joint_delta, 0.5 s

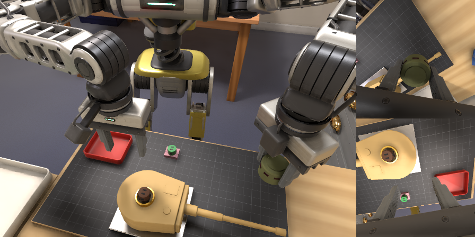R joints 94 14 -85 79 -87 97 -110, 480 -22 164, -1 0 -100, -9 -100 0, 60. L joints 123 40 -127 83 116 -80 154, 508 264 181, 0 1 -100, 85 53 0, 48. Torso joints 409. Base. Camera 765 119 555, -69 -8 -72, -11 99 0

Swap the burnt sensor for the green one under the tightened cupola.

R492441488367482488433500 L500499500500500500501490 B500500500
